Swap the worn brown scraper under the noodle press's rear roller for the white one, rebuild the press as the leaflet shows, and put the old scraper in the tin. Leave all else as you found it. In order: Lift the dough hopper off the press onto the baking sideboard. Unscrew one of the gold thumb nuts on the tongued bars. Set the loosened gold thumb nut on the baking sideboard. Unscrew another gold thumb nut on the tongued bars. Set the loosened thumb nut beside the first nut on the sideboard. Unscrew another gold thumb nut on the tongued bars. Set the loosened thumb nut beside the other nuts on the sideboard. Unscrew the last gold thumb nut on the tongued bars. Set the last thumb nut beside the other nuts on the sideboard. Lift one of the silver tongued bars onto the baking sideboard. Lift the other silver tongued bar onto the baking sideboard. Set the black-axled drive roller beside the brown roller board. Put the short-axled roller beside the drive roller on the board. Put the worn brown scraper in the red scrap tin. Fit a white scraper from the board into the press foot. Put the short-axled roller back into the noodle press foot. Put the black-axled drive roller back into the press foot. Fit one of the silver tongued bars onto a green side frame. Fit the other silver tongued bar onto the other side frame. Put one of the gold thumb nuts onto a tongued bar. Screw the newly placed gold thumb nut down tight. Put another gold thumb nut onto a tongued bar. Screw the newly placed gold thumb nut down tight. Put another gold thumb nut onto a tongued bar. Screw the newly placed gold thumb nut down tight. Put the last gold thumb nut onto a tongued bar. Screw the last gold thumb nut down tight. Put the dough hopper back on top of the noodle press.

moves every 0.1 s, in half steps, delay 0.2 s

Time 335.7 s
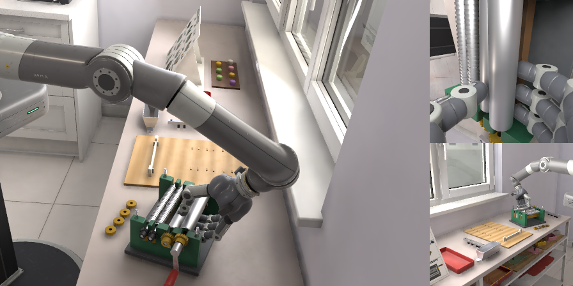C533 R506686450439577519574564478026t500476674i530524678m500525678r470526678e459596459

Rt500515495
Ri500489497
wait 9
R498494501
R498490501
R498486501
R500486500
R500486500
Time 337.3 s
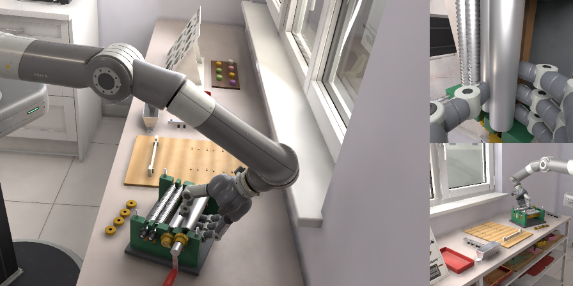C533 R506685450439577519574564478025t500476674i530524678m500525678r470526678e459595459

R500488500
R500488500
R500488500
R500488500
R500490500
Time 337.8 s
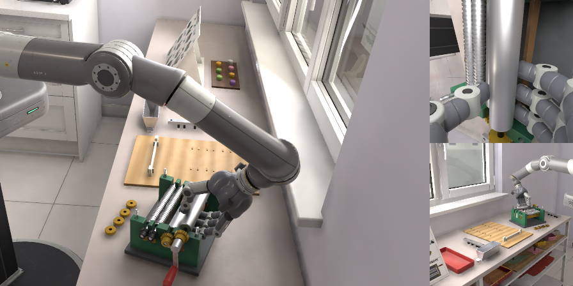C533 R506682450439577519574564478026t500476675i530524678m500525678r470525678e459594459

hold
hold
hold
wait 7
R500478500
R500458500
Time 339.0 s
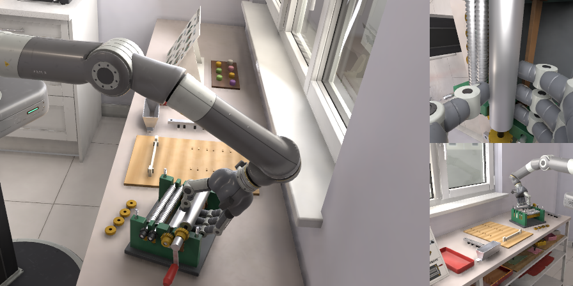C533 R506681450439577519574564478026t500476675i530524678m500525678r470525678e459593459

R500440500
R501434502
R505440503498500494500
R506454507497498488500
R512462515495496483500
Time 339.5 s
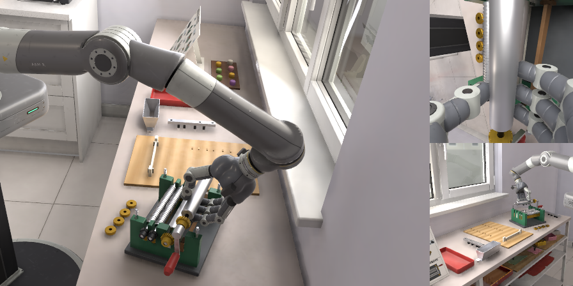C533 R506669450440578519574563478026t500476675i530524678m500525678r470525678e457582460

R523468525495496481500
R532472533494496479500
R535476536494496479500
R534478541494496479500
R532482541494496479500
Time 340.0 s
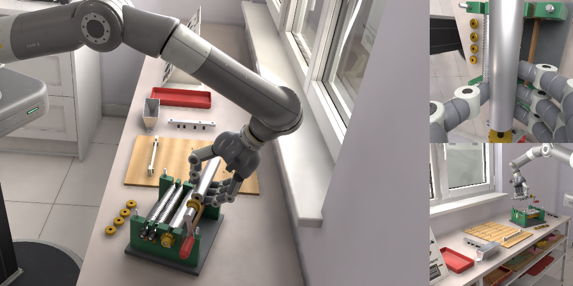C533 R512661456454588514585548478026t500476675i530524678m500525678r470525678e452567465

R529488544494496479500
R525492545494494479500
R522494552495494481500
R524496558497494480500
R524496564497494480500
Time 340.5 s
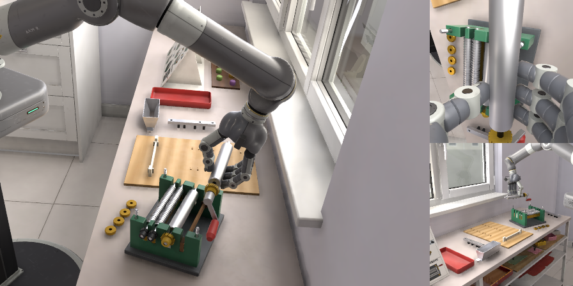C533 R521658468471595507593530480026t500476675i530524678m500524678r470525678e448557472

R523496568497494480500
R522498573497494480500
R520500573497494480500
R520498575497494480500
R519500576497494480500
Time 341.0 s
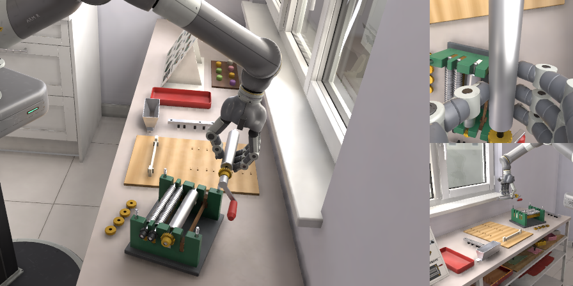C533 R527659487488599503598512485026t500475675i530524678m500524678r470525678e445551481

R514500575497494480500
R511500572497494480500
R506500569497494480500
R502502568497494480500
R500508568497494482500
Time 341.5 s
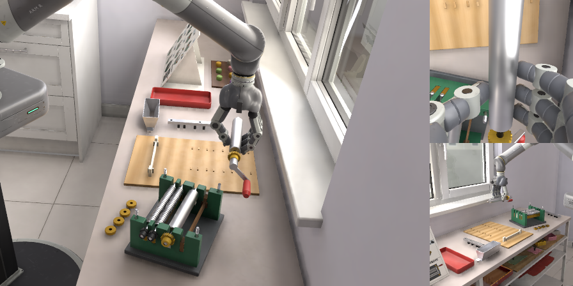C533 R532661510508600499599492491026t500475675i530523678m500524678r470525678e441546492

R498518569496496485500
R496528569496496486500
R496534569498496486500
R495540559498496484500
R495546549498496484500
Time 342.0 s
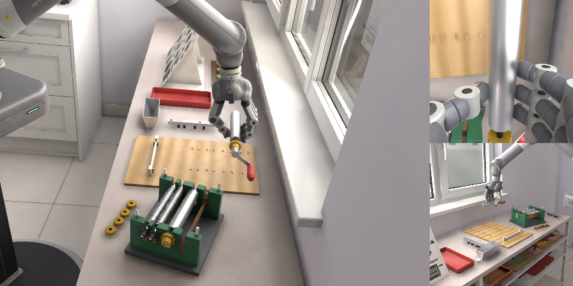C533 R532667527521598497598479496025t500475675i530523678m500524678r470524678e438546504

R494550533499498488500i500489496r500490497
R498554517500498492500
R497562505
R497566503
R499568502
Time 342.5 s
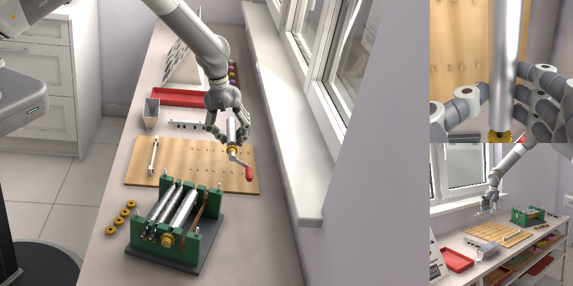C533 R532681537531595496595468499025t500475675i530523678m500524678r470524678e440553513

R498564501
R498552499
R498534499
R498514501
hold
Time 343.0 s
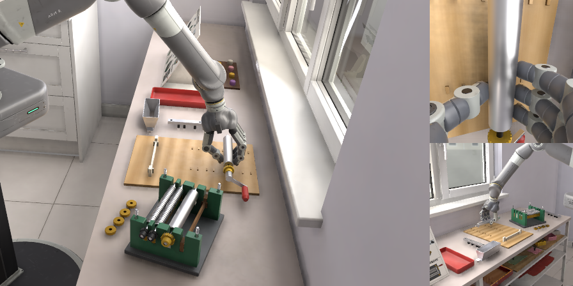C533 R531699537531595496595469498025t500475675i530523678m500524678r470524678e445563516

hold
R498496499
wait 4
R499494498
hold
hold
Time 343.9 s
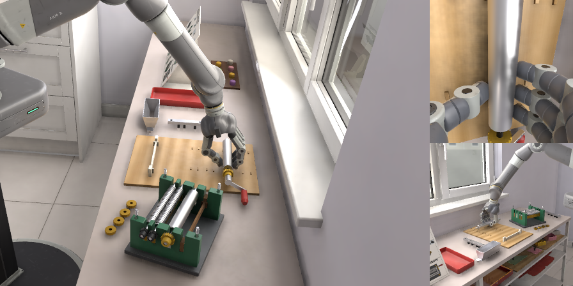C533 R531700537532595496595468498025t500475675i530523678m500524678r470524678e445563517

R498496501
R498498501
R501502502
R502504501
R502504499
R500504500
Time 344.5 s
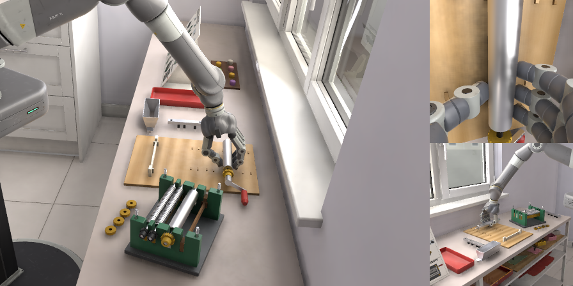C533 R532701538532595496595468498025t500475675i530523678m500524678r470524678e445564517

R500504500
R500502500
hold
hold
hold
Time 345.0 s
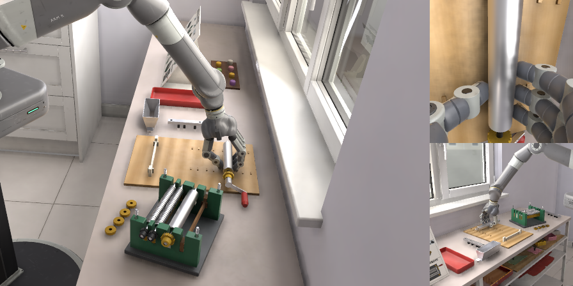C533 R532703538532595496595468498025t500475675i530523678m500524678r470524678e446566517

R500496500
R500498500
R500500500
hold
R500500500
R500502500
R500496500
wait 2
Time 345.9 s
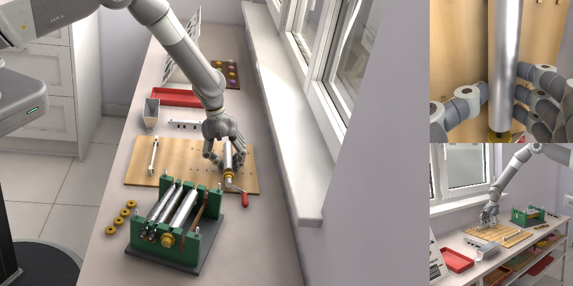C533 R532703538531595496595469498025t500475675i530523678m500524678r470524678e446566517

hold
hold
Rt500517494m500489497r500491498
hold
R498498501
R498500501
hold
R500502500
hold
R500504500
hold
R500496500
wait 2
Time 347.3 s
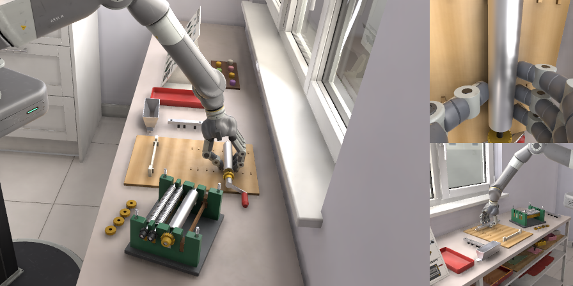C533 R532703538531595496595469498025t500475675i530523678m500524678r470524678e446566517

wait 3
R500500500t500513496i500492498m500492498r500493498
Rt500504498i500497499m500497499r500498499
Rt500499500i500501500m500501500r500501500
Rt500498500i500502500m500502500r500502500
R498500501t500497500i500503500m500503500r500503500
hold
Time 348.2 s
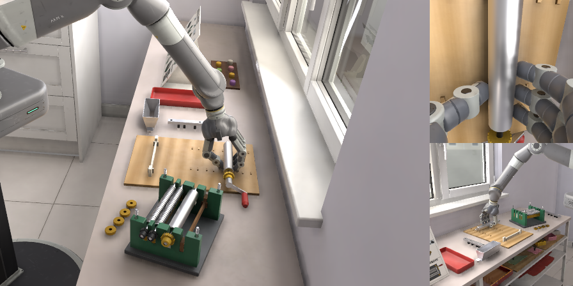C533 R532703538532595496595468499028t500474675i530524678m500525678r470526679e446566517

hold
hold
Rt500498501
hold
hold
R500502500t500497501
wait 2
R500500500t500491501i500505500m500505500r500505500
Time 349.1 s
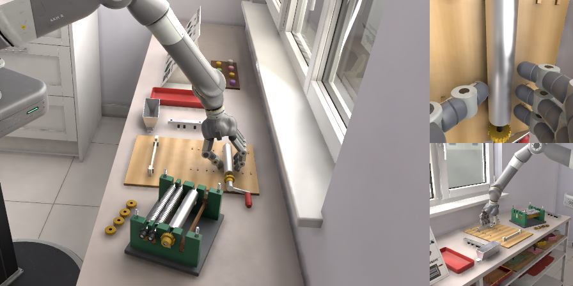C533 R532703538532595496595468498032t500472675i530527678m500527678r470528679e446566517

Rt500489501
R500498500t500489501i500505500
R500498500t500490501
R499492498t500492501
R498484499
R496478501t500500501
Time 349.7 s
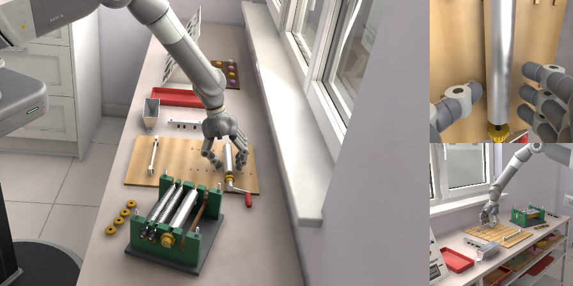C533 R532702538532595496595468498047t500462676i530532678m500532678r470533679e446565517

R496480501t500504500
R498488499t500506500
hold
hold
hold
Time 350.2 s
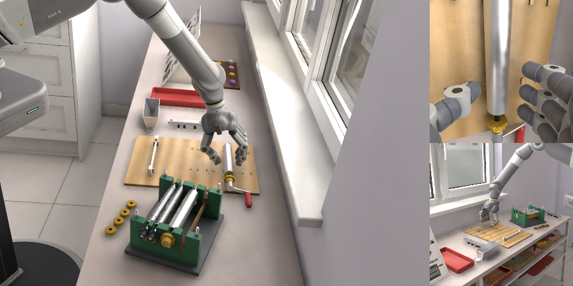C533 R532698538532595496595468499045t500464676i530532678m500532678r470533679e444562516

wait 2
R498478501t500503499i500499499m500499499r500498499
R496456499t500509498i500496499m500496499r500495499
R491434498t500503499i500499500m500499500r500498499
R487426497t500508498i500496500m500496500r500495499
R486428495499502504500t500500501i500498501m500498501r500498501
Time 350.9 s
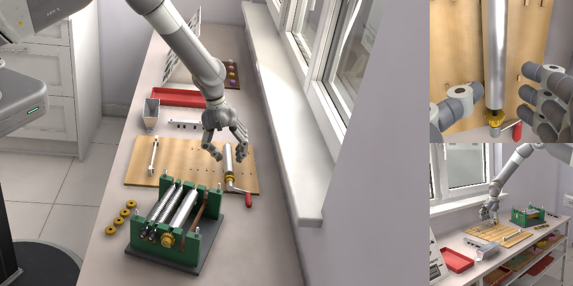C533 R531689537532595496595468498037t500470675i530530677m500530678r470530678e441556515

R484438488501504512500t500504500i500498500m500498500r500498500
R487446468502506516500t500511498i500495499m500494499r500495499
R487450445503506520500t500498501i500499500m500499500r500501500
R484454428506506521500t500496501m500501500r500501500
R483460415506508521500i500502501r500502501
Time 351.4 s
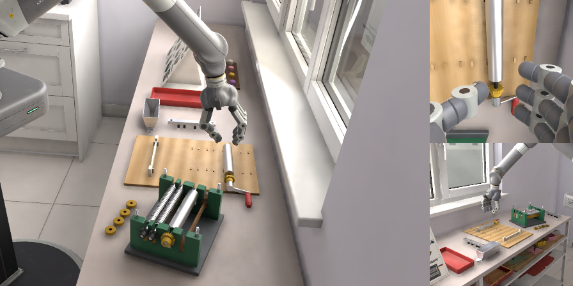C533 R527674533524597496597476495027t500476674i530527677m500526678r470526677e437545506

R481468408504508522500
R482476403504508522500i500501500
R481484408506508521500
R480492410506508521500
R481500408503508520500
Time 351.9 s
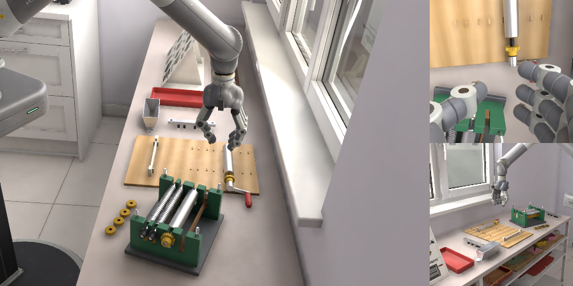C533 R521664507503600500599497487034t500470676i530528678m500528678r470528678e437542490

R484504405503508520500
R485504398503506520500
R483504393503506520500
R482506397505508519500
R482508403505508519500
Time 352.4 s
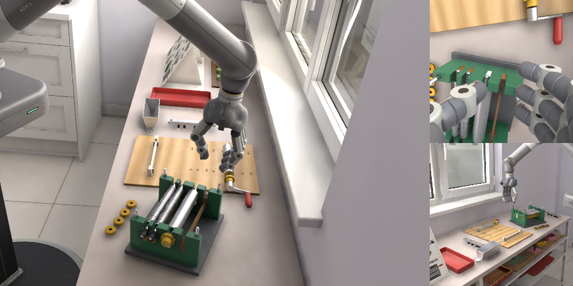C533 R516664479485599504597515481035t500470676i530528678m500528678r470528678e441546476

R480510412503508520500
R479512423503508520500
R478512442503506518500
R477516461505506517500
R474532480503504512500
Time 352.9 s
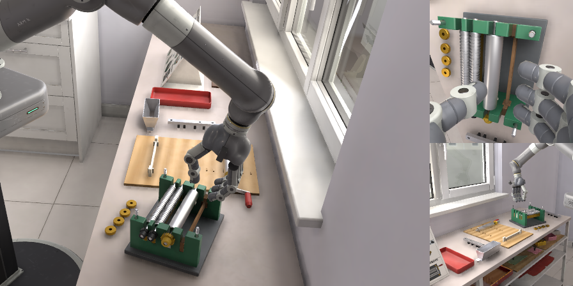C533 R511667458470595510592532475035t500470676i530528678m500528678r470528678e446556465

R474550495500502506500
R476554504
R484546509500500500500
R491526506
hold
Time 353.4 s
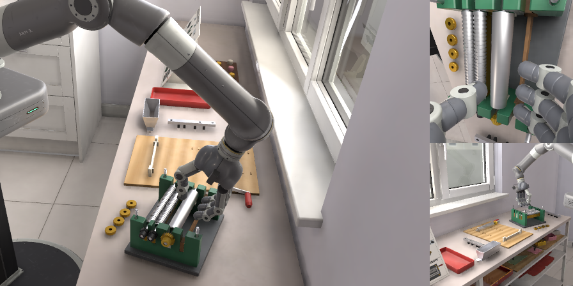C533 R504678455463592512588539473035t500470676i530528678m500528678r470528678e449561463

hold
hold
R494514502
R488526503t500504499i500498500m500498500r500498500
R487530506t500501500r500499500
